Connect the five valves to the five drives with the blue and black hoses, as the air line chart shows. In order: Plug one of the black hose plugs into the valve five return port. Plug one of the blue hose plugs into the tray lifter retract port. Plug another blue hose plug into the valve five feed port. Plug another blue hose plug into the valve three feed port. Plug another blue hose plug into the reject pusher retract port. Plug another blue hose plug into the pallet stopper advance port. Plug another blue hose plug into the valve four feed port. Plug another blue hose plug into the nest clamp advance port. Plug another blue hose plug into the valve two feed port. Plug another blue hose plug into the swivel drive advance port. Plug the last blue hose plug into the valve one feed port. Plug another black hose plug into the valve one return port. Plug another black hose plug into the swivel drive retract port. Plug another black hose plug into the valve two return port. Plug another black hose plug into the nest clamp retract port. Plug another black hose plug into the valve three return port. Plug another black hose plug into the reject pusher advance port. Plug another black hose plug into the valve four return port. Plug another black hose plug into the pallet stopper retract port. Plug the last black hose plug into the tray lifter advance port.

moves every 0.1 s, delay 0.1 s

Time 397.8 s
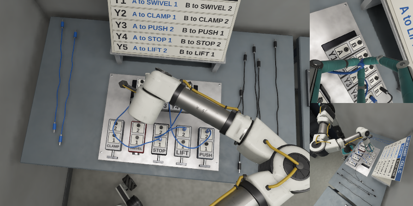C576 R494733322500590543587479544008t500489697i509505698m491504698e571654248

R526482501482505500500
R525490502481503501500t500505499
R523495502481501501500
R523498502481501501500
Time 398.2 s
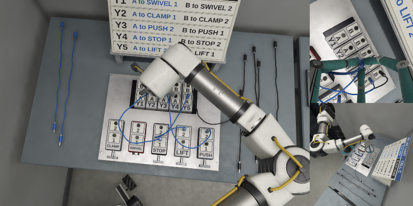C576 R503727322501598522590489542008t500489697i509505698m491504697e571653248

R522499502481501501500
R522500502481501501500
R521500502481501502500t500508498i488493496m511494496
R520503502482500502500
